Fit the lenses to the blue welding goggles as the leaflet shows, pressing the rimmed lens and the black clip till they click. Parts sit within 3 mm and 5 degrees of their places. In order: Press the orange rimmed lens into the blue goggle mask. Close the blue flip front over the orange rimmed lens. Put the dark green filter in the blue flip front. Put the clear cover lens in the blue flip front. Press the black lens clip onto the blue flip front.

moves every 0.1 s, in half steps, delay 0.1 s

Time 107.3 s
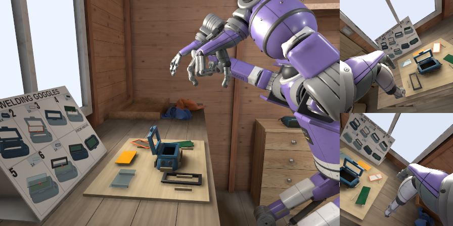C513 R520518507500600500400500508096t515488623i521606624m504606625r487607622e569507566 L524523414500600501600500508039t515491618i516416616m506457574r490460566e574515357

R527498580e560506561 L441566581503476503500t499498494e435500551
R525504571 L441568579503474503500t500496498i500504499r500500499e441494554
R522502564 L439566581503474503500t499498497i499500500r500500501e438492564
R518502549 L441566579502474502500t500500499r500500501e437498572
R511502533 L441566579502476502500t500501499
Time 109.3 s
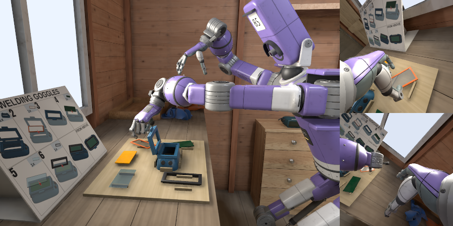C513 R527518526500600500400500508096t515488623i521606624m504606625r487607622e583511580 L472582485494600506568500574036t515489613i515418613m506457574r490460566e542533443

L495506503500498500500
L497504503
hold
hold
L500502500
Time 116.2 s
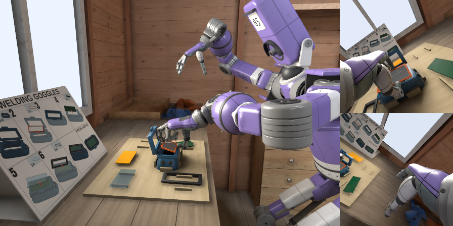C513 R527518526500600500400500508096t515488623i521606624m504606625r487607622e583511580 L501579449468594510594533488028t516482606i516422609m506455563r490456556e560535368

Lt500502501i500499502
L500500498i500501499
L504498499t499502501
L507496497
L514498493498498498500t500502501i500500499m500500501r500500501
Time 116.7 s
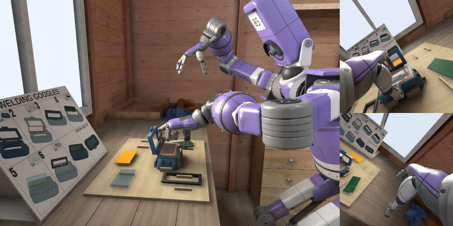C513 R527518526500600500400500508096t515488623i521606624m504606625r487607622e583511580 L502578449468594510594533487031t515484608i516422610m506455563r490456556e560535367

L518500486493496494500t500502501i500499499m500501505r500502504
L522502482491496494500m500502507r500503506
L522504482489496493500i500499500m500501507r500503507
L517508487492496492500m500500506r500501505
L509510496496498491500m500499504r500500504
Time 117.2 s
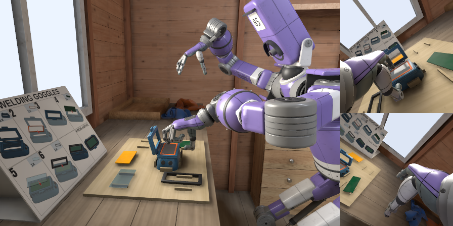C513 R527518526500600500400500508096t515488623i521606624m504606625r487607622e583511580 L507579445473596503596527489032t515486609i516421610m506457571r490460563e561534366

L502512500498500491500
L500514502499500494500m500500502
L500514500499500496500m500500501
L500514498
L500512498500500498500
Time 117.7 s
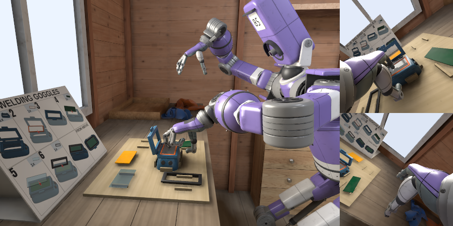C513 R527518526500600500400500508096t515488623i521606624m504606625r487607622e583511580 L508582445478597502597522488032t515486609i516420609m506456574r490459566e560535367

L500512498
hold
L500510500498500498500
Li499500502
L500510498
L500508498499500496500
L500494498500500492500e500484502
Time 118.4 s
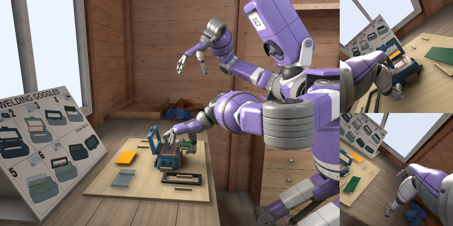C513 R527518526500600500400500508096t515488623i521606624m504606625r487607622e583511580 L508582445477597502597523488033t515486609i515420609m506456574r490459566e560535367

L500476500499500487500
L494446501498502483500i500500501
L489422504497502477500
L483410504496500474500i500500499
L474416508497500477500e479448528
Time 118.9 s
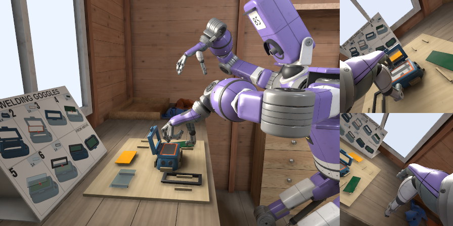C513 R527518526500600500400500508096t515488623i521606624m504606625r487607622e583510580 L507571445492600501599508487033t515486609i515420611m506456574r490459566e558525370

L457436509497500485500e480460534
L442454512500500492500e478474534
L432480509
L435500508500500500500
L452524506
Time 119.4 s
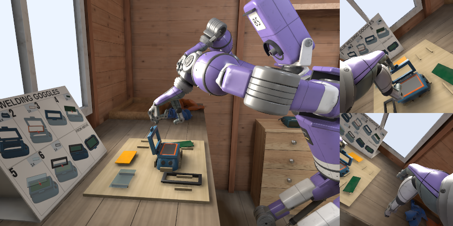C513 R527518526500600500400500508096t515488623i521606624m504606625r487607622e583511580 L494558447502600500599498487033t515486609i515420610m506456574r490459566e552520378

L470540504
L488544499
L498536498
L513516497
L530498494
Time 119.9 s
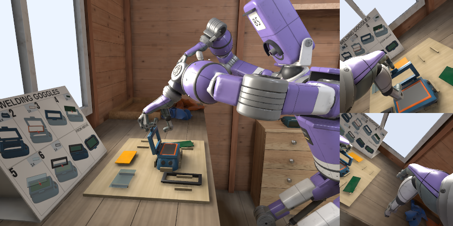C513 R527518526500600500400500508096t515488623i521606624m504606625r487607622e583511580 L489566448501600500599499487033t515486609i515420610m506456573r490459566e551524379

L553492491e518490473
L570492489e526488467
L578500489e526494465
L578510489e525502469
L572530491e521512472
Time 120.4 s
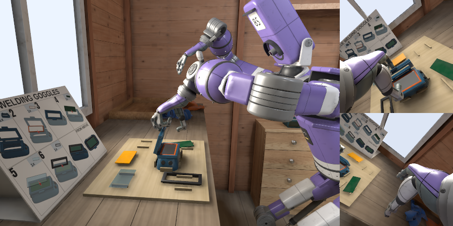C513 R527518526500600500400500508096t515488623i521606624m504606625r487607622e583511580 L504565446501600499599499487033t515486609i515420610m506456574r490459566e557523371

Re502496500 L561538493i500501500e517514477
L547544492
L534540495
L523542497
L513534499
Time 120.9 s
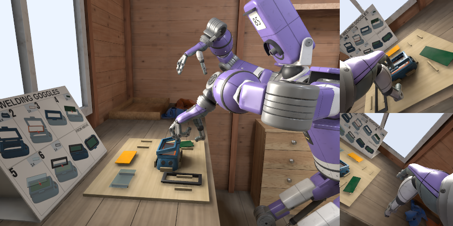C513 R527518526500600500400500508096t515488623i521606624m504606625r487607622e583510580 L517575444501600500599499487032t515486609i515420610m506456574r490459566e560527367

L506526499
L502518498
Li500499501
hold
Li499499503
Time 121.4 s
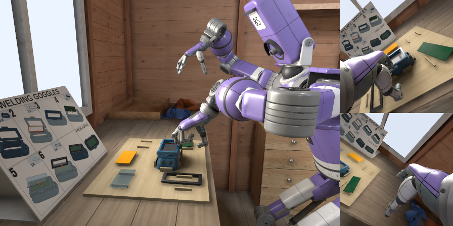C513 R527518526500600500400500508096t515488623i521606624m504606625r487607622e583510580 L518579444500600500599500487032t515486609i516421608m506456574r490459566e561529366

L502512500
L502510500t500501501i499498504
L502500500
L504490501499502496500i499497504
L501486504499506496500
L498484510500512498500
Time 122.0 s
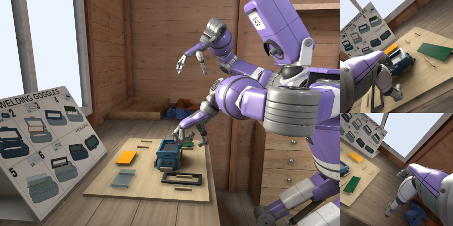C513 R527518526500600500400500508096t515488623i521606624m504606625r487607622e583510580 L518577444501600500599499486034t515487610i515418612m506456574r490459566e561528367

L496486520502520498500i500501499
L494490527504528499500i500502498
L491494533504534499500e498496502
L487496538506540499500e494496507
L486498542506542499500
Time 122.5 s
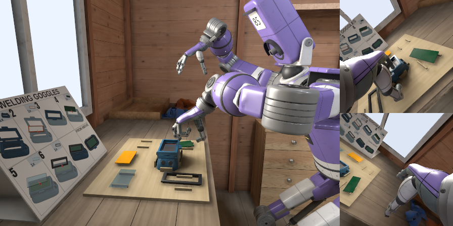C513 R527518526500600500400500508096t515488623i521606624m504606625r487607622e583510580 L516574451502600502592499461034t515487610i515420611m506456574r490459566e560527368

L488500542506540499500
L488500544506540499500
L488502544508542500500
L488502546508540500500
L486502546506540499500
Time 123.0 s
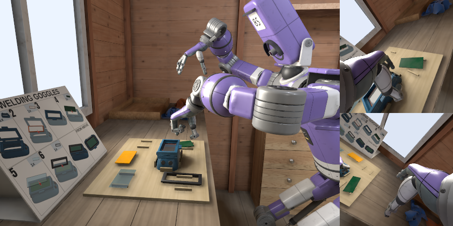C513 R527518526500600500400500508096t515488623i521606624m504606625r487607622e583511580 L513575463505600507572501430034t515487610i515420611m506456574r490459566e556529372

L486502546506540499500
L486504542506540499500e478508532
L487508540506540499500
L486514542506540499500
L489526539506536499500
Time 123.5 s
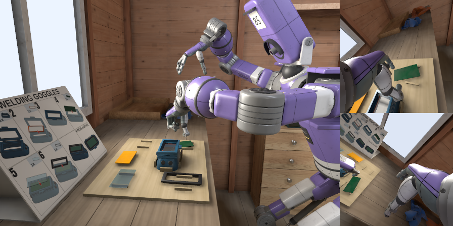C513 R527518526500600500400500508096t515488623i521606624m504606625r487607622e583510580 L510576475509599509542505410034t515487610i515420611m506456574r490459566e549533382

L491534533504532501500
L490538526504526501500
L491538521502520500500
L493530515502512500500
L496518509502508500500
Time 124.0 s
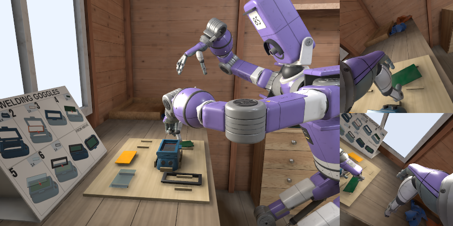C513 R527518526500600500400500508096t515488623i521606624m504606625r487607622e583510580 L508585481511599510522507403034t515487610i515420611m506456574r490459566e546541390

L499510504
hold
L500502500
hold
hold
L502510500
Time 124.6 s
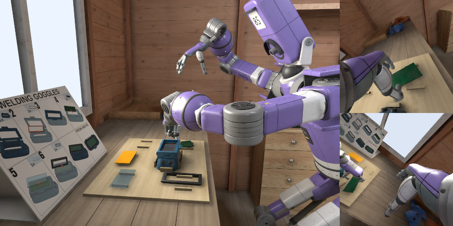C513 R527518526500600500400500508096t515488623i521606624m504606625r487607622e583510580 L508586482511599510520508402034t515487610i515420611m506456574r490459566e545542391

L502520498500500502500
L502524500
L502522500
L502516502
L500510500e498498498
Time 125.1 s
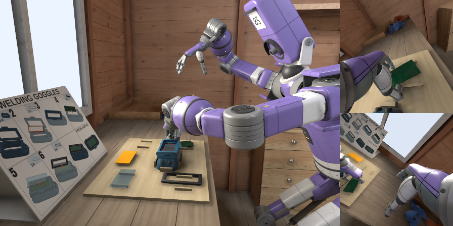C513 R527518526500600500400500508096t515488623i521606624m504606625r487607622e583510580 L508591482510599510520508402034t515487610i515420611m506456574r490459566e546544391

hold
hold
L500504500502500500500
Lt501500500
hold
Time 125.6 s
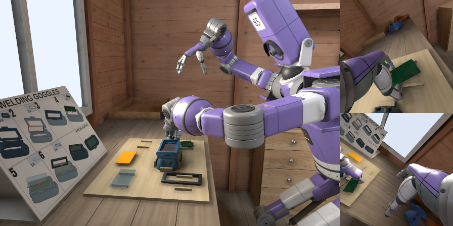C513 R527518526500600500400500508096t515488623i521606624m504606625r487607622e583511580 L508591482510599511521509403033t516486609i515420611m506456574r490459566e546544391

Lt501497498i501502497
Lt500495498i501505497
hold
Li500502500
Lt500497500i500503500m500500498r500500498
Lt500495499i500505499m500500497r500500497
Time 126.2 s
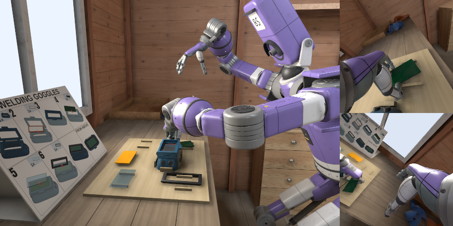C513 R527518526500600500400500508096t515488623i521606624m504606625r487607622e583511580 L508592482510599511520509403029t516483607i516423608m506456574r490459565e546544390

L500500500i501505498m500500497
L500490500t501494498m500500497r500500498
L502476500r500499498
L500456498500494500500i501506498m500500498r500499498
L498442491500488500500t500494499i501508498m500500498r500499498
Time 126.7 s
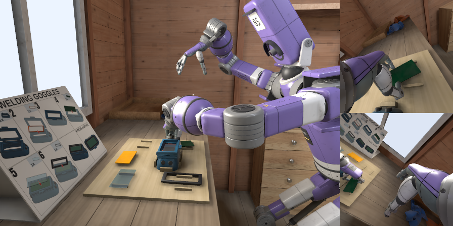C513 R527518526500600500400500508096t515488623i521606624m504606625r487607622e583511580 L508589482510599511521509403028t517482607i516422608m506456570r490459561e546542390

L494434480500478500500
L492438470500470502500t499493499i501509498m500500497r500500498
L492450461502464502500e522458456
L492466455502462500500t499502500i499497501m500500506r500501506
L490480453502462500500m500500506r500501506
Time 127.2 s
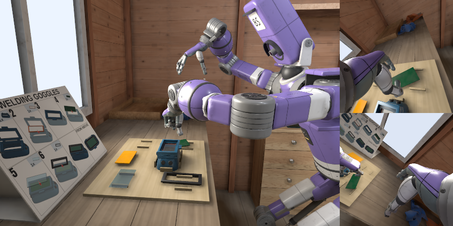C513 R527518526500600500400500508096t515488623i521606624m504606625r487607622e583510580 L506574475506599513544510411018t516476606i517430606m506456566r490458559e550532380

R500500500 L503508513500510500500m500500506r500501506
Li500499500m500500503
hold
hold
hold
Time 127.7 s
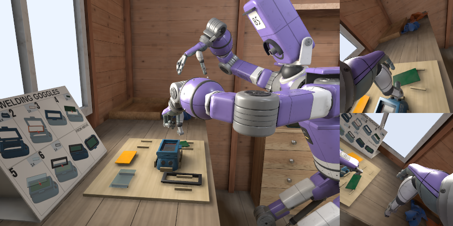C513 R527518527500600500400500508096t515488623i521606624m504606625r487607622e583510580 L507574475506599513543510410025t516481606i516425607m506457574r490460566e549533382

L499496504500504500500t500501500i500499500
L497498512500510500500t499506503i499495503
L498518520498518500500i499495503
L499540522498522498500
L501546523498520498500
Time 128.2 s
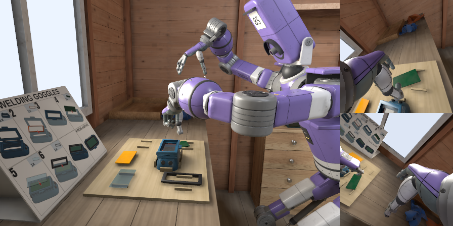C513 R527518526500600500400500508096t515488623i521606624m504606625r487607622e583510580 L506576478507599512535509407032t515486609i515421610m506456574r490460566e547536386

L500538518498514500500
L500526510500510500500
L501518506500508500500
L500510502
L500504502500502500500
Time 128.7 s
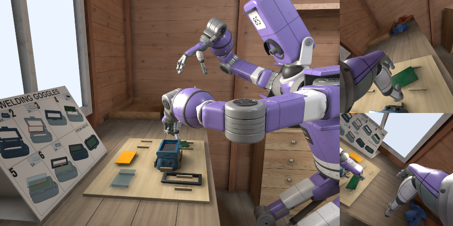C513 R527518526500600500400500508096t515488623i521606624m504606625r487607622e583510580 L506584481509599511524508403033t515487609i515420610m506456574r490460566e546540390

hold
hold
hold
L502514500
L504526501
L506530501498500500500
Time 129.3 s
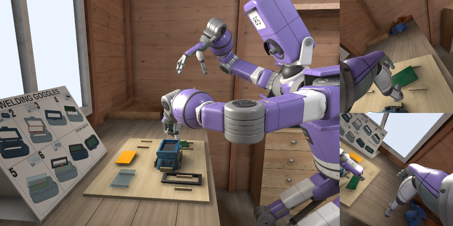C513 R527518526500600500400500508096t515488623i521606624m504606625r487607622e583510580 L507586481510599511524508403033t515487609i515420610m506456574r490460566e546542390

L503526503e499504504
L503520505
L502514502
hold
hold
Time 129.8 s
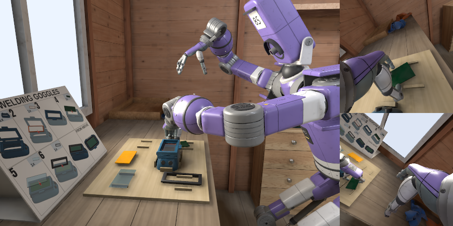C513 R527518526500600500400500508096t515488623i521606624m504606625r487607622e583510580 L508591482510599510524507403033t515487609i515420610m506456574r490460566e546543391

hold
Lt501495497i501505497
hold
Lt501497499i500500499
Lt500498500i500501500m500500499r500500499
Lt500495500i500505499m500500497r500500497
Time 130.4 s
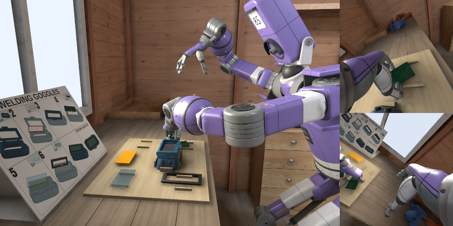C513 R527518526500600500400500508096t515488623i521606624m504606625r487607622e583510580 L508591482510599510524508403028t516483607i516423608m506456574r490460566e546543391

Lt500492499i501508498
Lm500500497r500500497
Lt501490497i502510497m500500497r500500497
L498496500m500500497
L500486502m500500497r500500497
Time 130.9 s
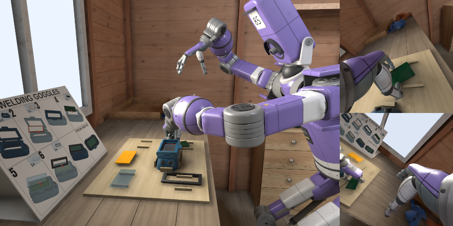C513 R527518526500600500400500508096t515488623i521606624m504606625r487607622e583510580 L508591482510599510524508403028t516483608i516423608m506456569r490460561e546543391

L500466500500498500500m500500497
L501448496500494500500m500500497r500499497
L497430487500484502500t500491497i501509497m500500497
L495422478500476502500m500500497r500499498e509448471
L492428470500468502500m500499498r500499498
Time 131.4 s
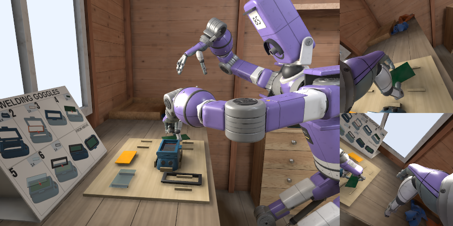C513 R527518526500600500400500508096t515488623i521606624m504606625r487607622e583510580 L507579480508599511531508405028t517482607i517423608m506456565r490459558e547535387

L494448464499464504500t500491497i501511496
L495470460499462504500m500499499r500499499
L493488457499462504500
L492496455497460503500r500499500
L490498455497460503500
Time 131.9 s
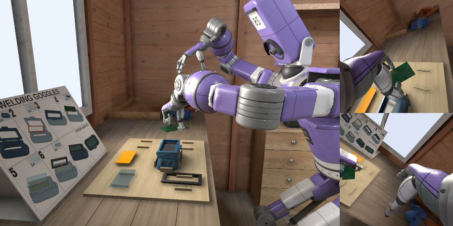C513 R527518526500600500400500508096t515488623i521606624m504606625r487607622e583510580 L505570470501599512560509420028t517482607i516422608m506455563r490457556e552528377

L490498455499460504500
L492498455499460504500
L492498455499460504500e517490479
L491498457497460503500
L489500459497462503500
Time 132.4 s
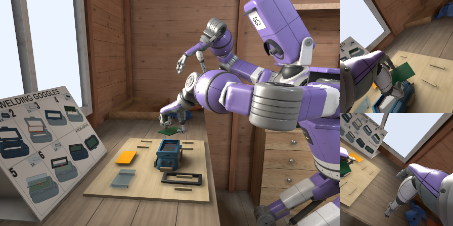C513 R527518526500600500400500508096t515488623i521606624m504606625r487607622e583510580 L502569459494599510584510447028t517482607i516422608m506455563r490457556e557526371

L489500459499462504500
L491502459499464504500
L492504463497468503500
L492508470497474503500
L495508478498480502500
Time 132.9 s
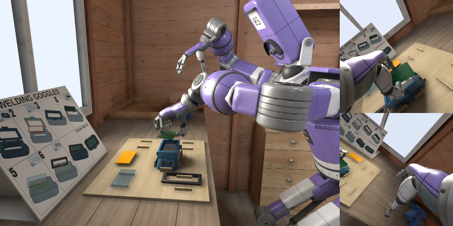C513 R527518526500600500400500508096t515488623i521606624m504606625r487607622e583510580 L500570448488599505596513475028t517482607i516422608m506455563r490457556e559527369

L496506483500486502500
L499504487500490502500
L500504492500494500500
L499504496498496500500
hold
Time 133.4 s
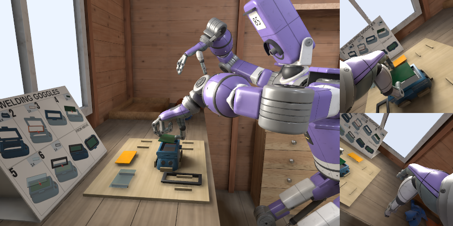C513 R527518526500600500400500508096t515488623i521606624m504606625r487607622e583510580 L499571445487599504598514485028t517482607i516422608m506455563r490457556e559528369

hold
hold
L503508505502502500500
L506516508502504500500
L506520508e500502500
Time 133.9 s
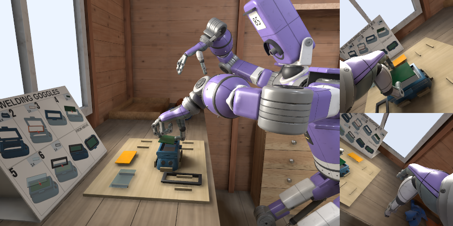C513 R527518526500600500400500508096t515488623i521606624m504606625r487607622e583510580 L499573445486599504598514484028t517482607i516422608m506455563r490457556e559529369

L503516505500502500500t498491497
L502512502
L502512500
L504510499500500498500
L508506500499500494500
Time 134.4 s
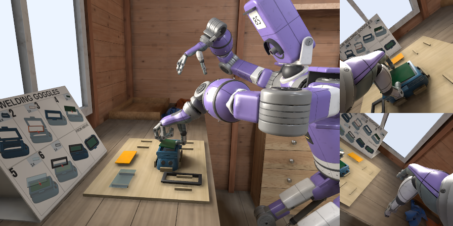C513 R527518526500600500400500508096t515488623i521606624m504606625r487607622e583510580 L500576446487599504598514483028t516482607i516422608m506455563r490457556e559529369

L506504501497498485500
L501504504499498479500
L498504508500498484500
L500502508500500490500
L501502506
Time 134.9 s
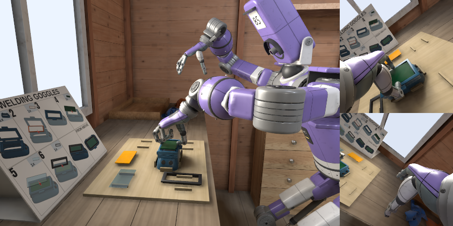C513 R527518526500600500400500508096t515488623i521606624m504606625r487607622e583510580 L501577447499600503599501485028t516482607i516422608m506455563r490457556e556528372

L499500504500500498500
hold
hold
Lt500493498i502509497
L500498500t500498499i501503499
L500496500t500501500i500500501
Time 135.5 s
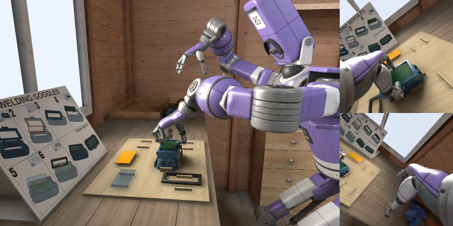C513 R527518526500600500400500508096t515488623i521606624m504606625r487607622e583510580 L501578447500600504599500485028t516482607i516422608m506455563r490457556e556528372

L500492500i499498502
L500490498t500502501i499498504
L498490498t499503502i499499501m500501503r500501503
Li500500499m500501506r500501505
L500498500t500502501r500501505
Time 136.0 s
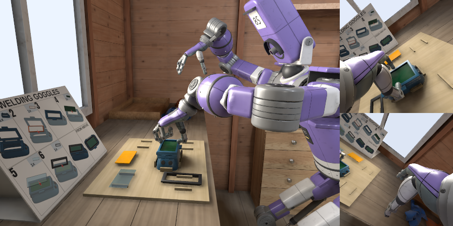C513 R527518526500600500400500508096t515488623i521606624m504606625r487607622e583510580 L501576447500600503599500485031t515485608i515420611m506456564r490458558e556528372

Lm500500506r500501505
Lm500500506r500501505
L498498498t500503504i500497504r500501504
L490494490
L476488478t500502502m500500501
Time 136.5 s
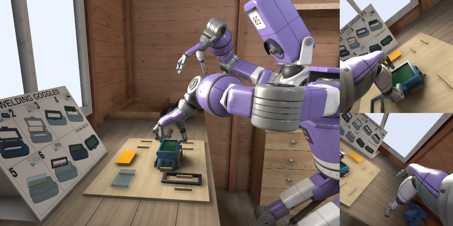C513 R527518526500600500400500508096t515488623i521606624m504606625r487607622e583510580 L501575447500600503599500485035t515488611i515418612m506456573r490459565e556527372

L460486460502498500500
L443488442504498501500
L430494429504498499500e514498485
L418498418504498499500e508498490
L418502418504496501500e503502497
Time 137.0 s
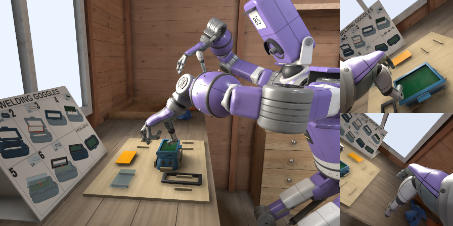C513 R527518526500600500400500508096t515488623i521606624m504606625r487607622e583510580 L487573434501600506599500486037t515489612i515417614m506456574r490459566e559527368

L422510419
L431516433502498502500
L443534442502498500500
L460536460
L472536471
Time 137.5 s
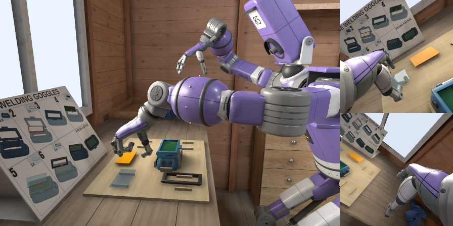C513 R527518526500600500400500508096t515488623i521606624m504606625r487607622e583510580 L469577416501600508599500488037t515489612i515417614m506456574r490459566e558531370

L483528484
L490520488
L495512495
L498508498
hold
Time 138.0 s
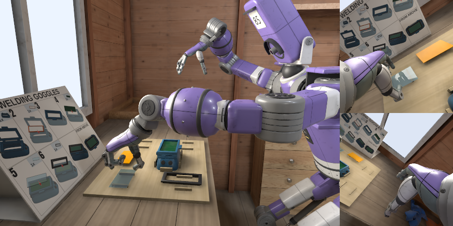C513 R527518526500600500400500508096t515488623i521606624m504606625r487607622e583510580 L466583412501600508599500488037t515489612i515417614m506456574r490459566e557533371

hold
L500500500
hold
L500502500
L500514500
L500526502502498498500
L502532502
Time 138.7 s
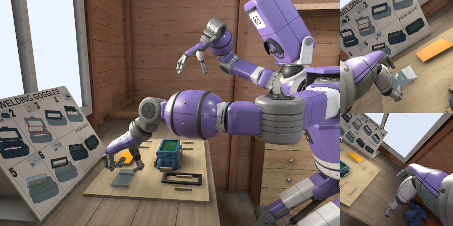C513 R527518526500600500400500508096t515488623i521606624m504606625r487607622e583510580 L466586412501600509599500489037t515489612i515417614m506456574r490459566e557534371

L501528504
L502522502
L500516500
hold
hold
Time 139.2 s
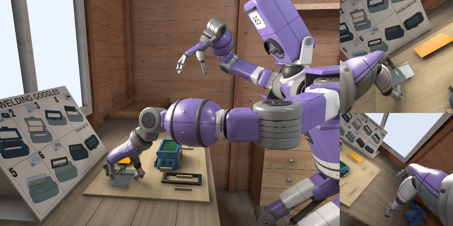C513 R527518526500600500400500508096t515488623i521606624m504606625r487607622e583510580 L466591413501600509599500489037t515489612i515417614m506456574r490459566e557537371

hold
Lt501495495i501505494
hold
Lt500496496i500504496
Lt500498499i499500500
Lt500496499i500504499
Lt500495499i501505498m500500497r500500497
hold
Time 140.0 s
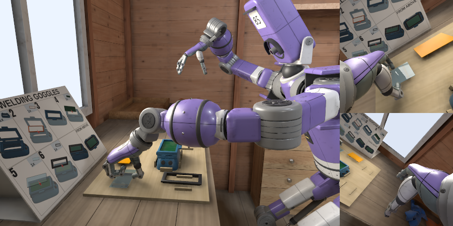C513 R527518526500600500400500508096t515488623i521606624m504606625r487607622e583510580 L466591413501600509599500489028t516483607i516423608m506456574r490459566e557537371

Lt500495499i501506499m500500497r500500497
L502496502t501494499i501506499m500500497r500500497
L502486502t501493498i501507498m500500497
L503466503e501480496
L505446503t500492498i501508498m500500497r500499498e504470493
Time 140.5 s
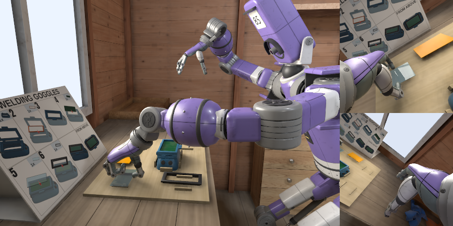C513 R527518526500600500400500508096t515488623i521606624m504606625r487607622e583510580 L466589413501600509599500489028t517483607i516423608m506456569r490459561e557535371

L518432512498500502500t499491498i501509497m500500497r500499498
L531426525497500503500
L547432545498502508500i501511497m500499497r500499498
L564450562498502508500
L574474572496502507500
